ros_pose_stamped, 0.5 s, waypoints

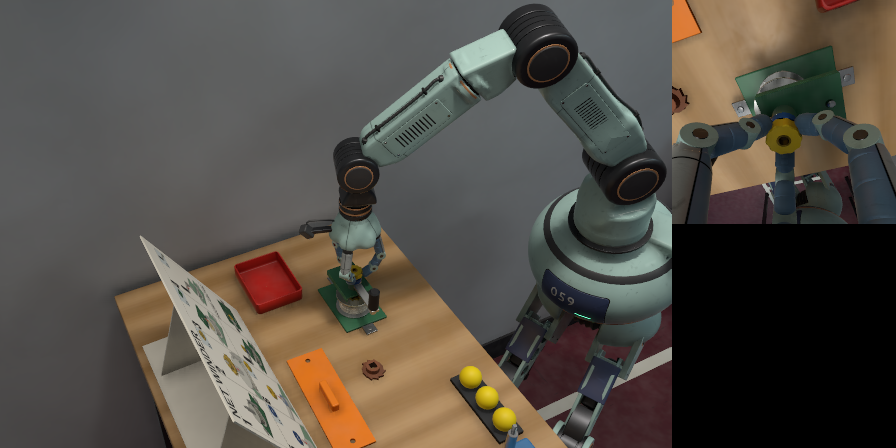R 385 -310 100, 0 1 -100, -94 -33 0, 23, tips 0 -20 145, 17 9 146, -16 10 146. Base. Camera 1207 342 1118, -58 -49 -65, -65 76 0
pose: {position: {x: 0.3852, y: -0.3101, z: 0.0995}, orientation: {x: -0.815, y: 0.579, z: 0.002, w: 0.003}}
gripper: {position: 0.0230}
thumb: {thumb_x: 0.0000, thumb_y: -0.0198, thumb_z: 0.1447}
index: {index_x: 0.0171, index_y: 0.0093, index_z: 0.1457}
middle: {middle_x: -0.0161, middle_y: 0.0104, middle_z: 0.1458}
base: {forward: 0.0000, left: 0.0000, turn_left: 0.000}

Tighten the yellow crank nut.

pose: {position: {x: 0.3852, y: -0.3101, z: 0.1005}, orientation: {x: -0.799, y: 0.601, z: 0.002, w: 0.003}}
gripper: {position: 0.0078}
thumb: {thumb_x: 0.0000, thumb_y: -0.0024, thumb_z: 0.1359}
index: {index_x: -0.0139, index_y: 0.0022, index_z: 0.1277}
middle: {middle_x: 0.0053, middle_y: -0.0103, middle_z: 0.1292}
